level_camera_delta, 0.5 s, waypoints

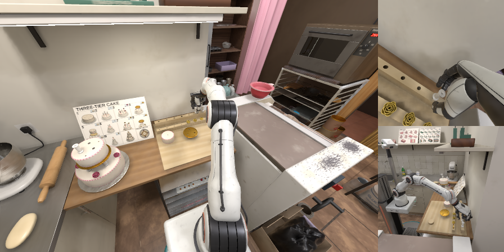R 59 593 883, 0 100 -1, -35 0 93, 43, tips 21 34 177, 34 99 178, 9 99 178, -14 57 94, -30 55 84. Base. Camera 1599, 0 66 75, 100 0 0

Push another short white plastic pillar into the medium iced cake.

R501500501500500500484t500508500i500491500m500492500r500500500l499501499 B500500500
